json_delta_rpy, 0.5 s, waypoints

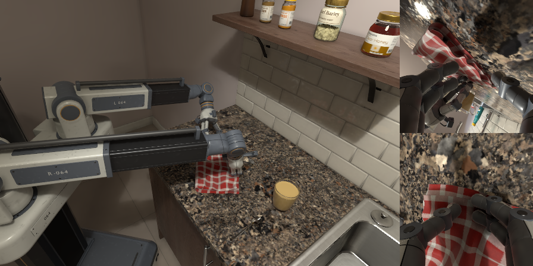R 669 246 25, 6 47 -88, 27 -86 -44, 12, tips 0 -15 146, 12 14 147, -12 14 147. L 557 362 44, 29 -74 -60, 62 63 -48, 40, tips 0 40 145, 12 -17 147, -12 -17 146. Camera 646 -485 744, -14 78 -61, 98 19 2

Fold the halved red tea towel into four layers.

{"right": {"position": {"x": 0.8, "y": -0.6, "z": 9.5}, "rotation": {"roll": 0.0, "pitch": -0.1, "yaw": 0.0}, "grip": 0.13, "thumb": {"thumb_x": 0.0, "thumb_y": 0.2, "thumb_z": 0.3}, "index": {"index_x": 0.0, "index_y": 0.5, "index_z": 0.5}, "middle": {"middle_x": 0.0, "middle_y": 8.1, "middle_z": 3.1}}, "left": {"position": {"x": 6.5, "y": -2.7, "z": 4.5}, "rotation": {"roll": 3.7, "pitch": -0.7, "yaw": -1.0}, "thumb": {"thumb_x": 0.0, "thumb_y": 0.3, "thumb_z": 0.0}, "index": {"index_x": 0.0, "index_y": 0.0, "index_z": -0.1}, "middle": {"middle_x": 0.0, "middle_y": 0.1, "middle_z": 0.8}}}
